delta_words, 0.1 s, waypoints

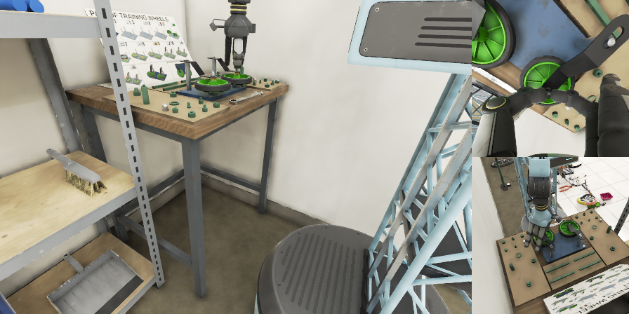R 6 122 952, 0 100 5, -9 -5 99, 4, tips 0 -17 158, 30 105 172, 0 10 159, -30 109 170. Base. Camera 1012, 2 49 87, 100 -3 0

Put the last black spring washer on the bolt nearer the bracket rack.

R up 1 near 1 ccw 1 close 4t500503498i500506496m500498499r500502498 B500500499
